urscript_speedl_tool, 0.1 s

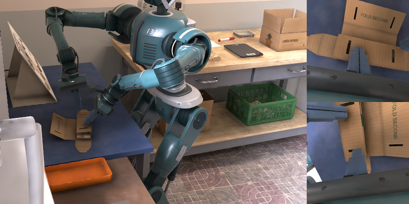R -255 811 1558, 27 93 -26, -96 22 -20, 0. L -211 833 1471, -62 78 -8, -13 0 99, 0. Base. Camera 888, 3 44 90, 100 -6 0

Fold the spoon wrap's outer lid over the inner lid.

speedl(in_tool([0.034, 0.157, -0.118, -0.25, -0.30, 0.04]), a=5) # right
rq_move(254) # right
speedl(in_tool([0.000, 0.000, 0.000, 0.00, 0.00, 0.00]), a=5) # left
rq_move(243) # left
set_base([0.000, 0.000, 0.00])
